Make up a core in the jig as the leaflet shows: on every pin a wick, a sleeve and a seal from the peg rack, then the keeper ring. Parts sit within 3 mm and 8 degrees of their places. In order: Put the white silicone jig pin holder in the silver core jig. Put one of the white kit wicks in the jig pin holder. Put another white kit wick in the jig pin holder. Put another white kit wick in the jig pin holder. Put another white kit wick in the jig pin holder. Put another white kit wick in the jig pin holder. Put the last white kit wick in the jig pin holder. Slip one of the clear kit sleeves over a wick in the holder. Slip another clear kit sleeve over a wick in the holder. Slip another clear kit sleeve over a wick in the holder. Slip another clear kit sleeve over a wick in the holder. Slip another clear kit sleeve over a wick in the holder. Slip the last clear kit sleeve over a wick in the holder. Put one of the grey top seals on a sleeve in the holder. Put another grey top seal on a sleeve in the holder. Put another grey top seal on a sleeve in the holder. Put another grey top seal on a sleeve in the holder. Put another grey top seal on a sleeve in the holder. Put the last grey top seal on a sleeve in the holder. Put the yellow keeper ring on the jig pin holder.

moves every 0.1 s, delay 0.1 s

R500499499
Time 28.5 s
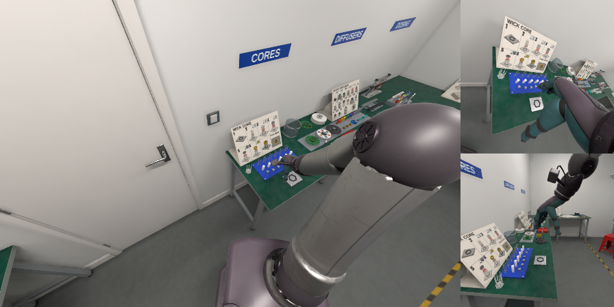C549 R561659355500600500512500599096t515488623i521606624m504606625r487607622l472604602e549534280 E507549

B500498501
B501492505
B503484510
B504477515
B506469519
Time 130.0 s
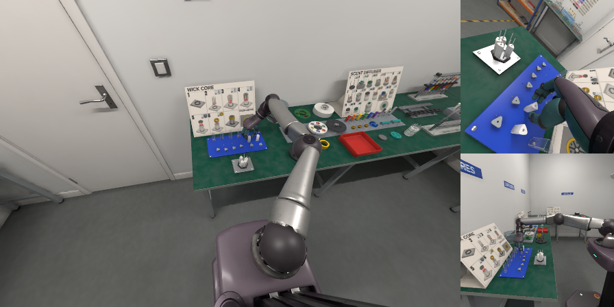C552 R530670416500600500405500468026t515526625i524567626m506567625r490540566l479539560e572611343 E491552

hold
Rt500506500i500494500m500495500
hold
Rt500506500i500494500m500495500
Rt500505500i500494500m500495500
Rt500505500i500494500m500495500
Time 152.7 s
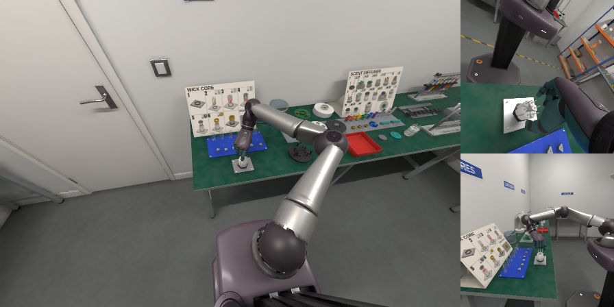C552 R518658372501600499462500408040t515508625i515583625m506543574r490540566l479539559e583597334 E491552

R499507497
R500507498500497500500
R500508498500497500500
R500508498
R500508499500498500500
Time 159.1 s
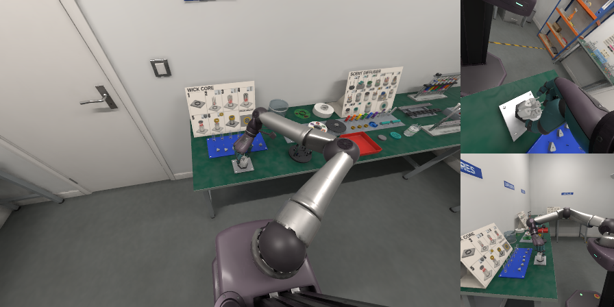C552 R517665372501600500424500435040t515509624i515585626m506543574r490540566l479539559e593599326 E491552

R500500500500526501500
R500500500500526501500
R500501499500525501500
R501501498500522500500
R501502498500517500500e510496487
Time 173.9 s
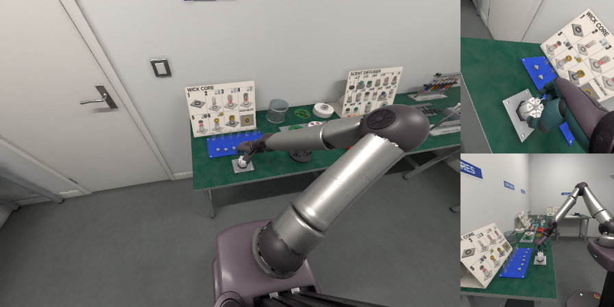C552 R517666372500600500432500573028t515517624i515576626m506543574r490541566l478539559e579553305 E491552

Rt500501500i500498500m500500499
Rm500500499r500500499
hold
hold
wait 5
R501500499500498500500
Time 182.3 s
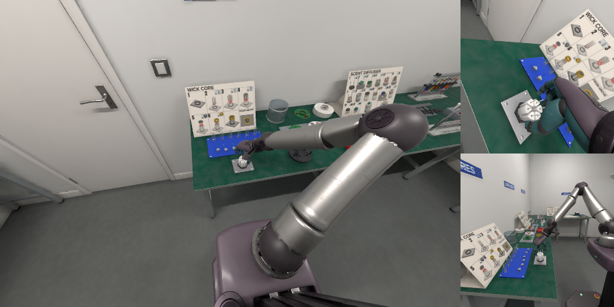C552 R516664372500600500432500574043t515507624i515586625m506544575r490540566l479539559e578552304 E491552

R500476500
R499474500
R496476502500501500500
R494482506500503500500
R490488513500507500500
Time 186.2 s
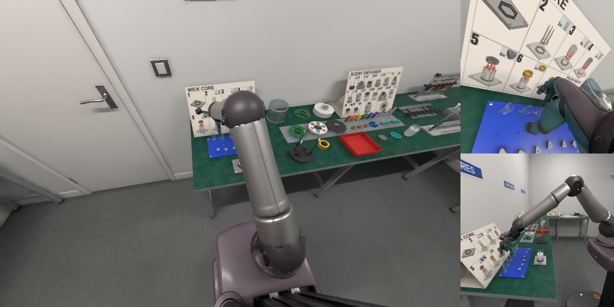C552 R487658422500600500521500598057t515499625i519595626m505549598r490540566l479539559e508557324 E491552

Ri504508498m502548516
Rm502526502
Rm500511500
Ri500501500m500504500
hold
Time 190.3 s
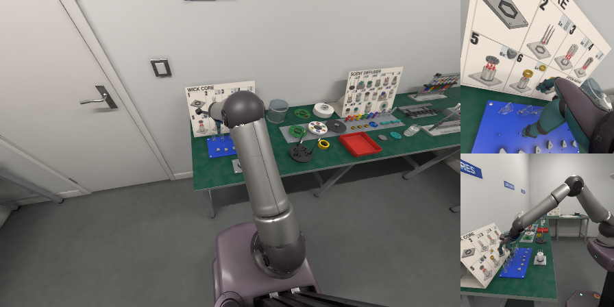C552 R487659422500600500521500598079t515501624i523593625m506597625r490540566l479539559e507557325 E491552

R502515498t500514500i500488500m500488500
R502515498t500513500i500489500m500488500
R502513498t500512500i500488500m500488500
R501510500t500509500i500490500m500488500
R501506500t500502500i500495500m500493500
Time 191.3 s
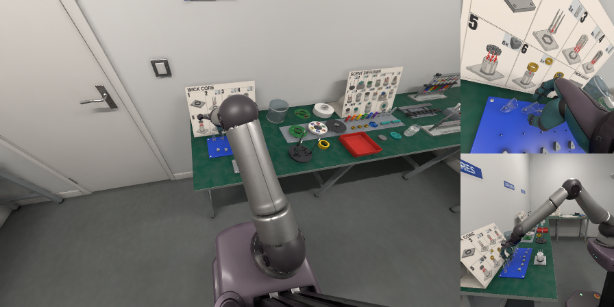C552 R488667422500600500521500598035t515522625i523570626m506573625r490540565l479539559e505561327 E491552

R501499499t500501500i500501500m500498500r500500501l500500501
Rt500501500
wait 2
Rt500505500i500494500m500495500
hold
Rt500505500i500494500m500495500
Rt500505500i500494500m500495500
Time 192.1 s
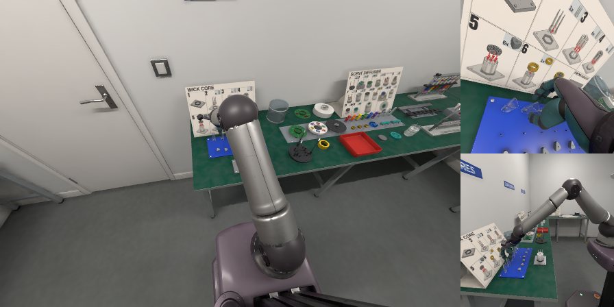C552 R488667422500600500521500598024t515527625i523565626m506566625r490540566l478539560e505561327 E491552

Rt500505500i500494500m500495500
Rt500505500i500494500m500495500
Rt500505500i500494500m500495500
Rt500503500i500494500m500494500
Rt500502499i500498499m500499499
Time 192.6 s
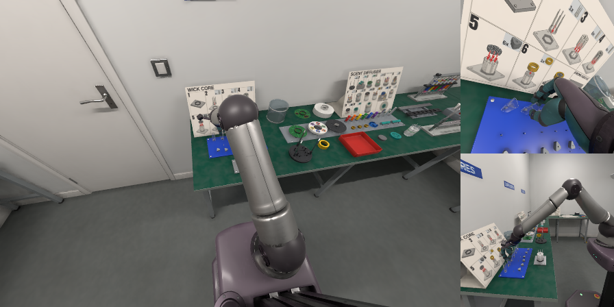C552 R488667422500600500521500598012t515532625i524557626m506560626r490540566l478539560e505561327 E491552

Rt500506498i500498498m500498498r500500498l500500498
Rr500500497
Rl501500497
Ri499498500r500500497
hold
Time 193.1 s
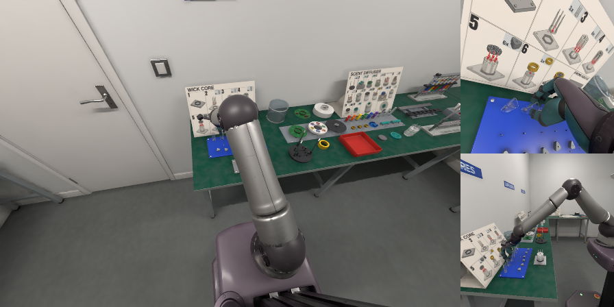C552 R488667422500600500521500598010t515533624i524557625m506559625r490540563l479539557e505561327 E491552

Rr500501498l500501498
hold
hold
R501496499
R501494499
R501490499
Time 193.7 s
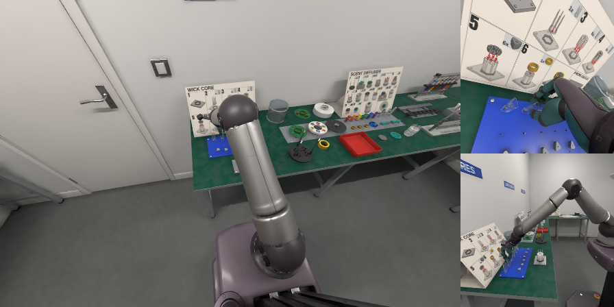C552 R488666422500600500521500598010t515533624i524557626m506559625r490541561l479540555e505560326 E491552

R501488499500499500500
R500486499500495500500
R501485499500490500500
R503484497500484500500
R505483495500479500500
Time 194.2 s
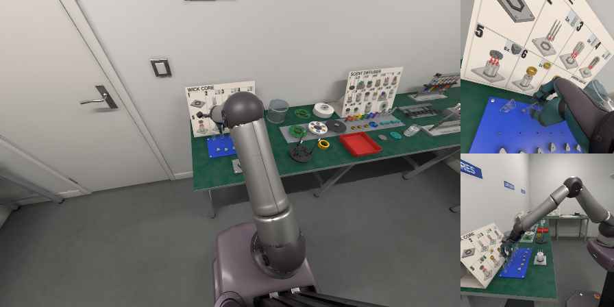C552 R488661422500600499512501599010t515533624i524557626m506559625r490541561l479540555e510557326 E491552

R508482490500476500500
R510481486500475500500
R513481482499475500500
R514480478499474500500t502504499i499497499r500500499
R515480476499474500500
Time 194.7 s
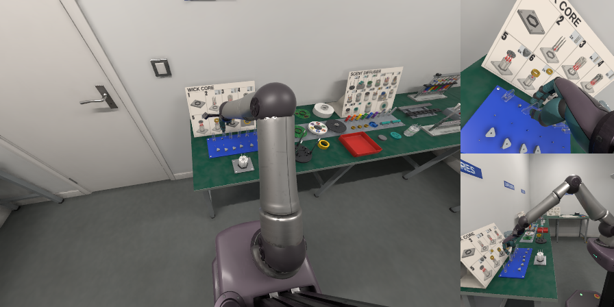C552 R491654416501600499479502598010t515533624i524557626m506559625r490541561l479540555e529551324 E491552

R515479474500474501500
R515479473500474501500
R516480471500475501500
R517482471499475500500
R517485471499475500500e561513489
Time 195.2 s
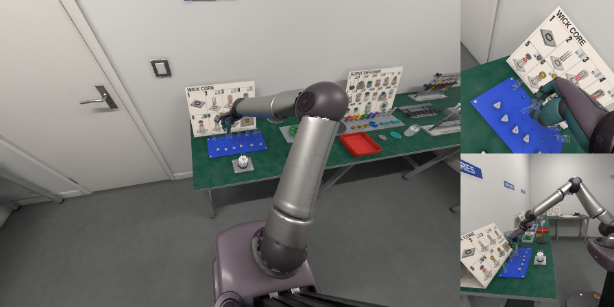C552 R497647406502600499446502584010t516533624i524557626m506559625r490541560l479540555e553550319 E491552

R516489472499474500500e558518492
R515492473499474501500
R515495473499474501500t500504499m500499500
R514498474499474501500
R514499474499474500500
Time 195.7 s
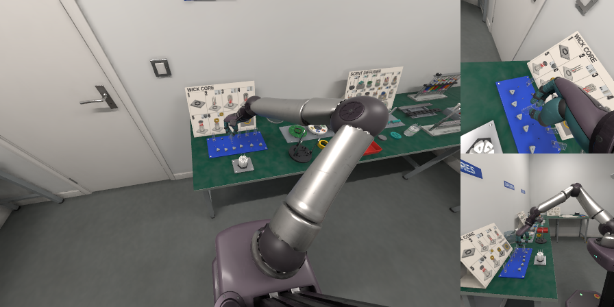C552 R503644395502600499420502560010t516533624i524557626m506559625r490541560l479540555e573557316 E491552

R514499475499474500500
R515499475499475500500
R515499475499475500500
R515498476499475500500
R514498477499474500500
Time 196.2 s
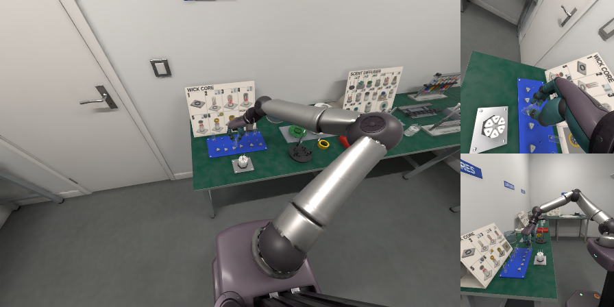C552 R508644386503600499404503529010t516533624i524557626m506559625r490541560l479540555e585566314 E491552

R513498479499474500500
R512499480499474500500
R510500482499475500500
R509501484499476500500
R507502488500481500500
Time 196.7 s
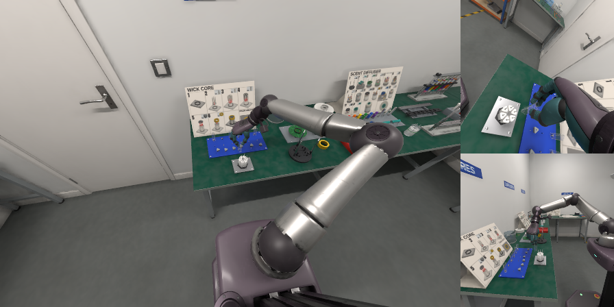C552 R513644378503600500400503495010t516533624i524557626m506559625r490541560l479540555e590573315 E491552

R505503490500487500500
R504502493
R503501495
R502501496
hold
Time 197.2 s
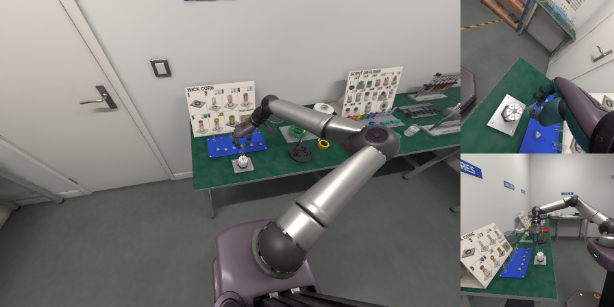C552 R514645376503600500401503483010t516533624i524557626m506559625r490541560l479540555e592575315 E491552

hold
R499500499
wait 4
R499500499
hold
hold
R499501499498498501500t499504499
R500502499496495502500
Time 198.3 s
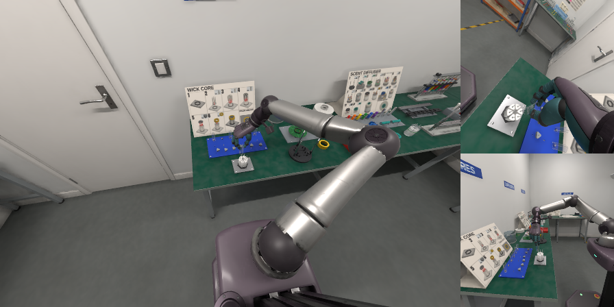C552 R514645376503600500401503483010t516533624i524557626m506560625r490541560l479540555e592575315 E491552

R500506500
R500509500497497501500e501514508
R499512499
R499512499
R500511499
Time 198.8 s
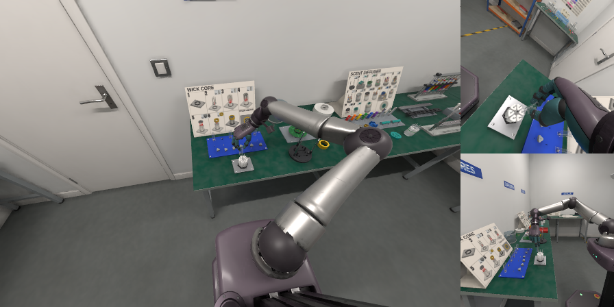C552 R514648376502600496402501479010t514533624i524557626m506560626r490541560l479540555e592580318 E491552

R500509499
R500507498
R500505498
Rt502504499
hold
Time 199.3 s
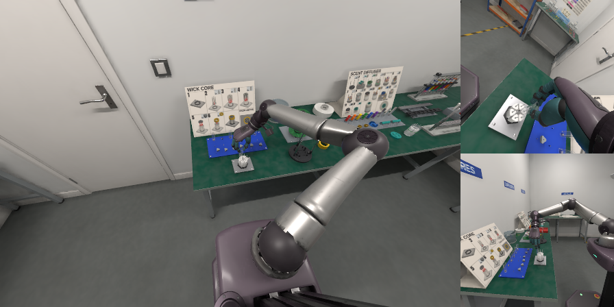C552 R514651375502600496402501479010t514533624i524557626m506560626r490541560l479540555e592581319 E491552

hold
hold
R501499499
R501500499
hold
hold
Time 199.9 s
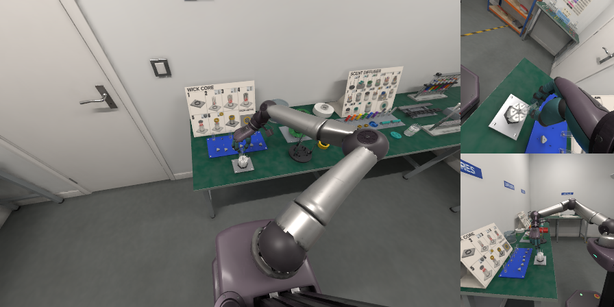C552 R514652375502600496402501479010t516533624i524557626m506560625r490541560l479540555e592581319 E491552

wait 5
R500500500
hold
R500501500
R500501499
R500502499
R500502499
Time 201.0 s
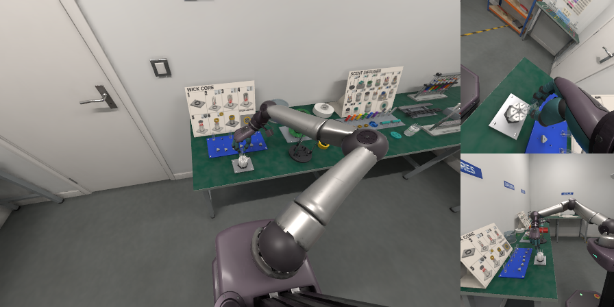C552 R514652376502600496402501479010t516533624i524557626m506560625r490541560l479540555e592581319 E491552

R500503499
R500504499
R500505499
R500505499
R500504499
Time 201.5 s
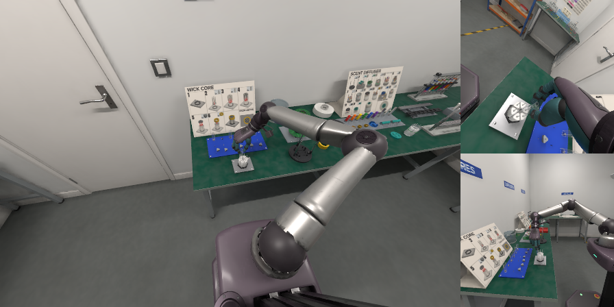C552 R514654376502600496402501479010t516533624i524557626m506560625r490541560l479540555e592582319 E491552

R500504499
R500505499
R500505498
R500505498
hold
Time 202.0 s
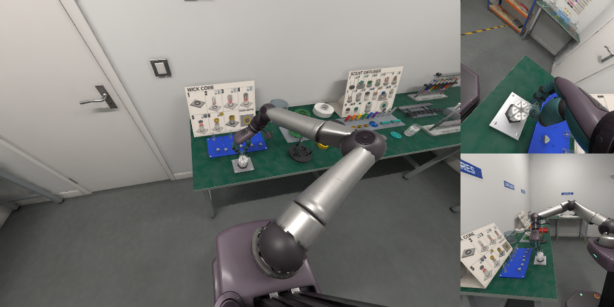C552 R514656376502600496402501479010t516533624i524557626m506560625r490541560l479540555e592583320 E491552

R500501499
hold
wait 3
Rt500502499i500498499
Rt500501500i500499500m500499500
Rt500499500i500502500m500502500
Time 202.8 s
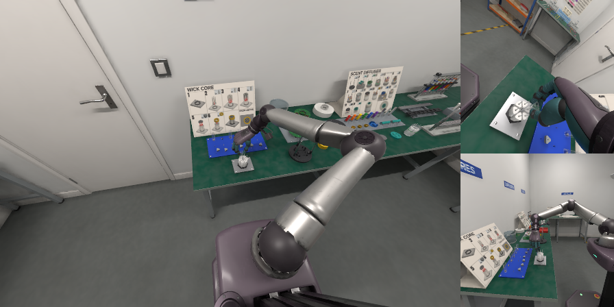C552 R514657375502600496402501479010t515533624i524557626m506560625r490541560l479540555e592583320 E491552

Rt500497500i500504500m500504500
Rt500493500i500509500m500507500r500500501
Rt500491500i500512500m500510500r500500502l500500502
Rt500494500i500508500m500506500r500500503l500499503
Rt500498500
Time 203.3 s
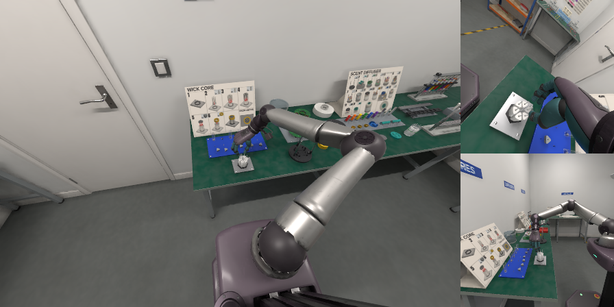C552 R514657375502600496402501479028t515525624i524568626m506569626r490541562l478540556e592583320 E491552

Rr500500502l501499503
Rr500500502l500500502
hold
Rr500500502
R500499499
R500497499l501500500
R500496499
R500496499
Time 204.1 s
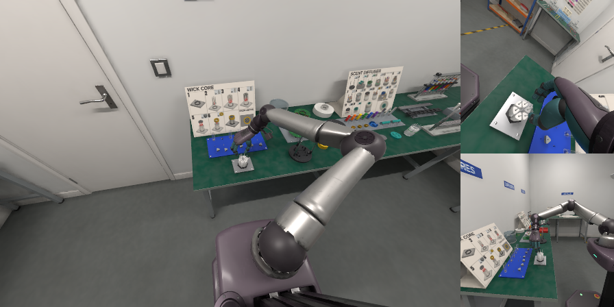C552 R514656375502600496402501479030t515524624i524569626m506570626r490541566l479539559e592583320 E491552

R500497499
hold
hold
hold
R500498505t500499500i500501500m500501500
R499498512
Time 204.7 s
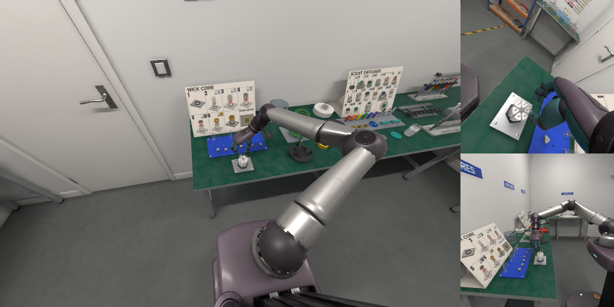C552 R514655375502600496402501479030t515524624i524569626m506570626r490541566l479539559e592583320 E491552

R499498520500503500500
R499499525501507500500
R498498528501513500500
R498498530501518500500
R499498532501522500500
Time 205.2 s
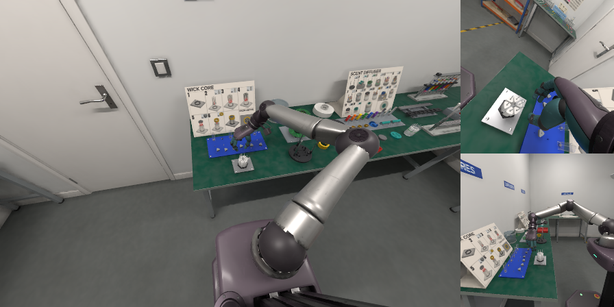C552 R514655384501600496401501488032t515524624i524570626m506571626r490541566l479539559e589583323 E491552

R499499532501524500500
R500499531502525500500e494494503
R500499530502525500500e494493502
R500499531502525499500
R500499532502525499500
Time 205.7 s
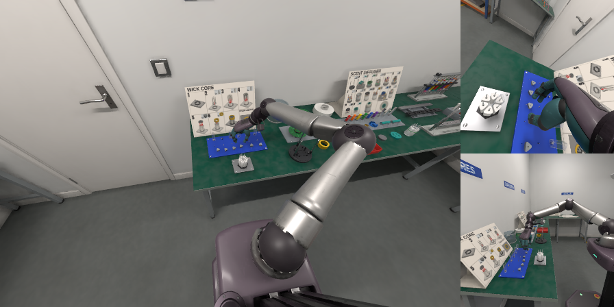C552 R514655397500600497402501520032t515523624i524570626m506571626r490541566l479539559e586581324 E491552

R499500533501525499500
R499500535501525500500
R499501537502525500500
R500503538502525500500
R500506537502525500500
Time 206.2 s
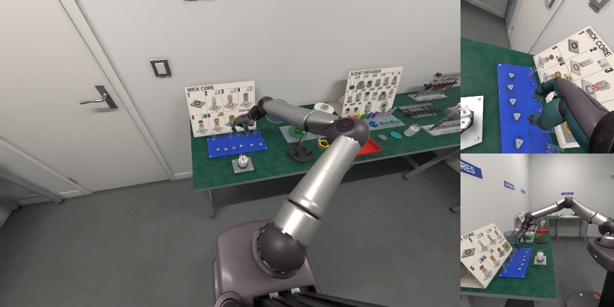C552 R514656411500600498415501552032t515523624i524570626m506571626r490541566l479539559e579576328 E491552

R499507535502525499500
R499507531502524499500
R499506527502523499500
R499507519501519500500
R500508513501513500500
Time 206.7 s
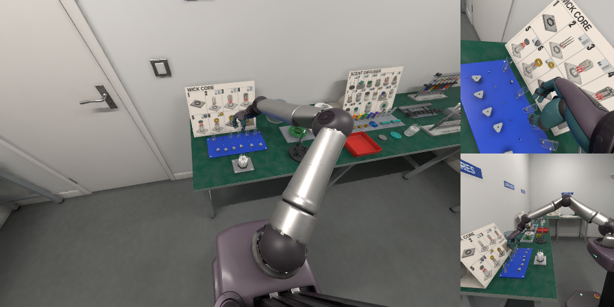C552 R514659424500600499437501577032t515523624i524570626m506571626r490541566l479539559e568572332 E491552

R500512507
R501516503
R500517500
R500515499
R500510498
